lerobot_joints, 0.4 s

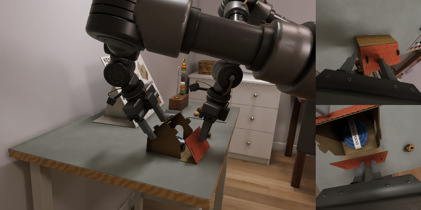R joints 118 -15 -112 116 -59 1 31, 392 56 53, 24 3 -97, 13 -99 0, 19. L joints 105 32 -112 95 -55 41 160, 504 148 86, -30 -47 -83, 8 -88 47, 65. Torso joints 616. Camera 112 774 346, 51 -82 -25, -84 -54 4
{"right_j1.pos": 118.4, "right_j2.pos": -14.8, "right_j3.pos": -112.1, "right_j4.pos": 115.6, "right_j5.pos": -59.4, "right_j6.pos": 0.7, "right_j7.pos": 31.2, "right_grip.pos": 17, "left_j1.pos": 105.5, "left_j2.pos": 32.4, "left_j3.pos": -111.8, "left_j4.pos": 94.6, "left_j5.pos": -55.2, "left_j6.pos": 40.8, "left_j7.pos": 160.4, "left_grip.pos": 59, "t1.pos": 616.3}

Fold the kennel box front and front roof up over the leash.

{"right_j1.pos": 114.8, "right_j2.pos": -13.8, "right_j3.pos": -111.4, "right_j4.pos": 114.5, "right_j5.pos": -58.0, "right_j6.pos": 7.1, "right_j7.pos": 29.5, "right_grip.pos": 17, "left_j1.pos": 105.1, "left_j2.pos": 31.9, "left_j3.pos": -112.2, "left_j4.pos": 94.5, "left_j5.pos": -55.4, "left_j6.pos": 40.1, "left_j7.pos": 160.3, "left_grip.pos": 59, "t1.pos": 616.0}
